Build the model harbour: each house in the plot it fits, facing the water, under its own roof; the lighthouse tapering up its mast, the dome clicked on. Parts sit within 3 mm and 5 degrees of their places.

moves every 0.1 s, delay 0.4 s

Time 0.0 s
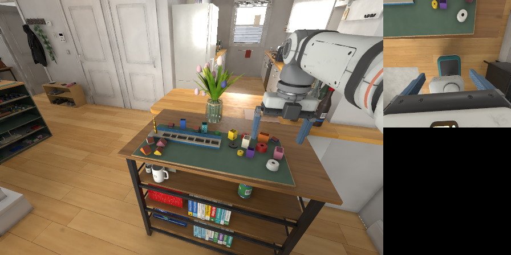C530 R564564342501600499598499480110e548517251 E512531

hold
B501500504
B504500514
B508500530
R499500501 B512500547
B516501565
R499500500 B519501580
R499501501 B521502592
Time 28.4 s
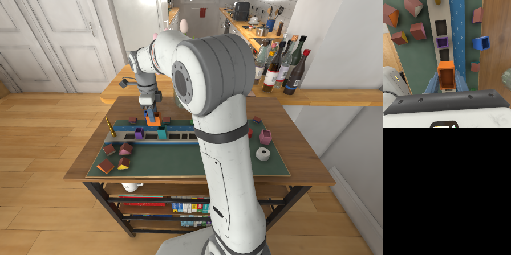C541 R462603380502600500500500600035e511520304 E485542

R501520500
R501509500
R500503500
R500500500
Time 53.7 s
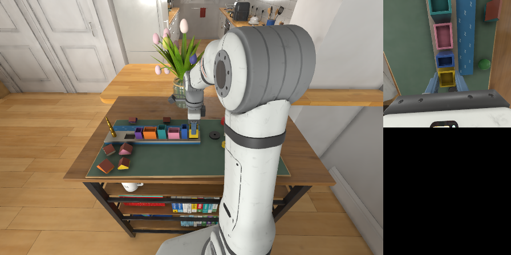C541 R506618379500600500499500600035e525517299 E485542

R500505500
R500505500
R500504500
hold
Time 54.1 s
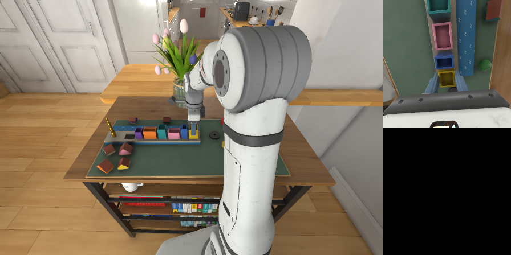C541 R506620379500600499499501600035e525517300 E485542

hold
R500500500
hold
hold
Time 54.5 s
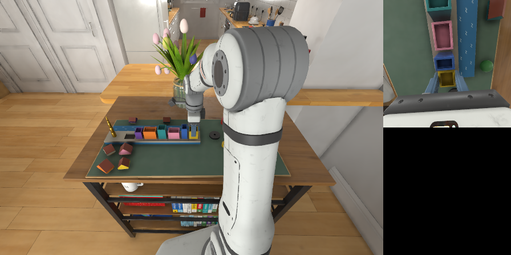C541 R506622379500600500499500600035e525517301 E485542

hold
R500500500500500500515
R500500500500500500512
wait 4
R500497500
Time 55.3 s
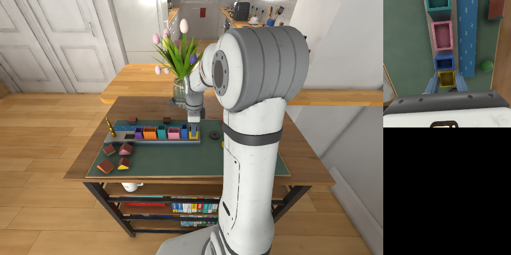C541 R506622379500600500499500600038e525517301 E485542

R500491500
R501483500500501500500
R503476500500504500500
R509474502500510500503
R518480504500522500500
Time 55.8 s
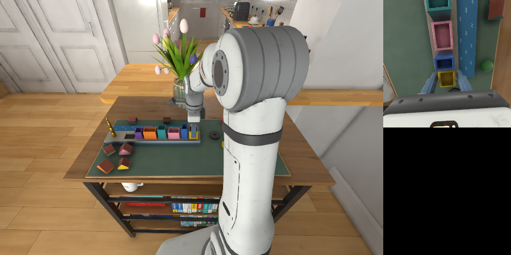C541 R506621379500600500499500600047e525517301 E485542

R526488506500533500500
R531494507500538500500
R533497508500540500500
R533498507500541499500
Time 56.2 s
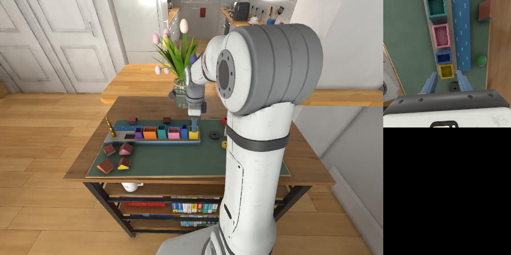C541 R508613380500600500506500600047e526516297 E485542

R533500507499541499500
R533501507500541500500
R533503508500541500500
R533504507500541500500
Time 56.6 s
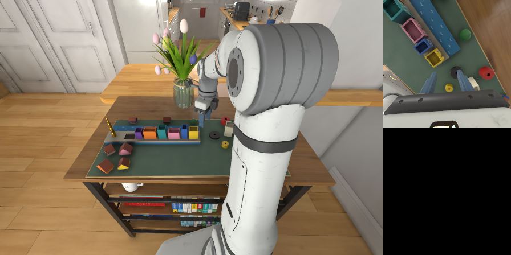C541 R520609383500600500556500583050e529516297 E485542

R531506507500540500500
R528508506500536499500
R523509505500529499500
R515510503500519500500
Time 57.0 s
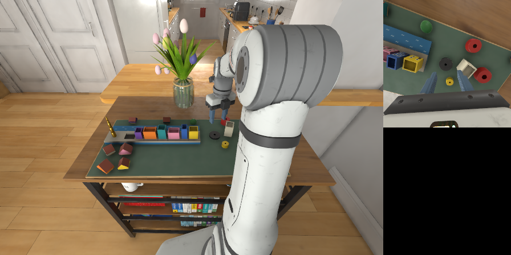C541 R532609385500600500590500543050e532517299 E485542

R508509502500510500500
hold
hold
hold
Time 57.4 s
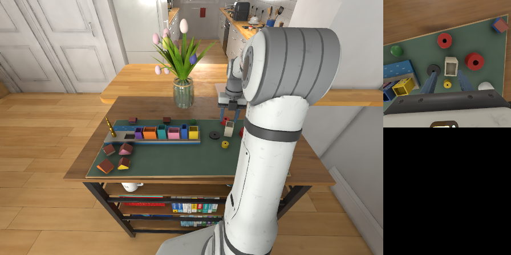C541 R545612388501600500599499488050e536518304 E485542

R500506500500500500500
R500512500
R500517500
R500517500
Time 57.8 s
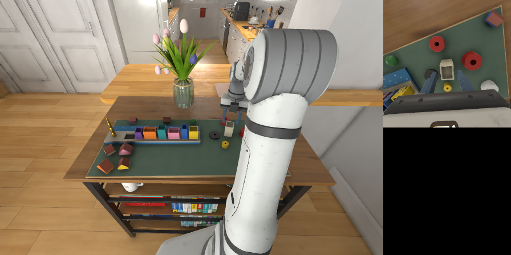C541 R548615389501600500597499475050e536519305 E485542

R500512500
R500507499500500500478
R500504499
R500502500
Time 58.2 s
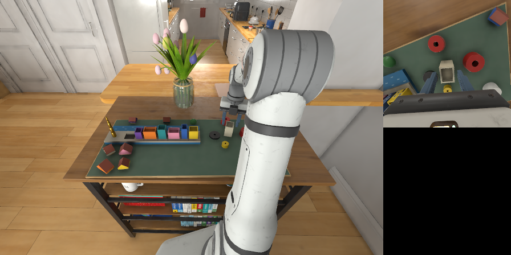C541 R548619389501600499597499475050e537519307 E485542

hold
hold
hold
hold
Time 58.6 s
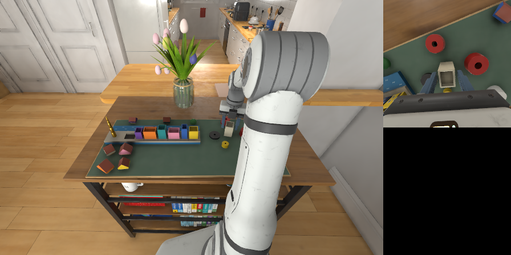C541 R548623389501600500597499475050e537520308 E485542

hold
R500491500500500500490
R498480500
R488470499500495500500
R476464497500489500500
R460467496500482500500
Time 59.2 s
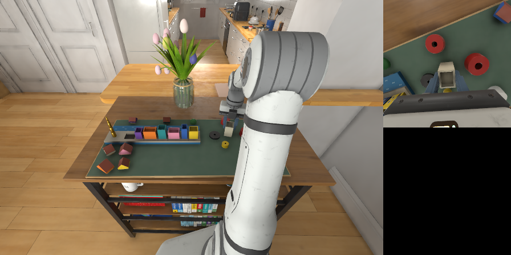C541 R548623389501600500597499475035e537520308 E485542

R448474495500476500500
R442481496500473500500
R440486495500472501500
R439490495500472501500
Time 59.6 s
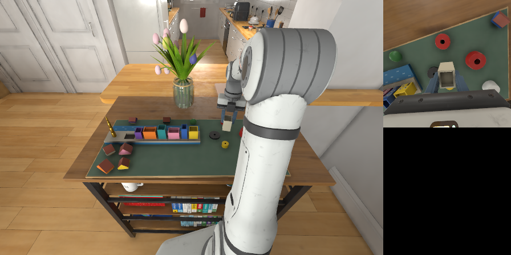C541 R543612389501600500598499483035e535518303 E485542

R438492495500472501500
R438495495500472500500
R438497495499471500500
R438498495499471501500
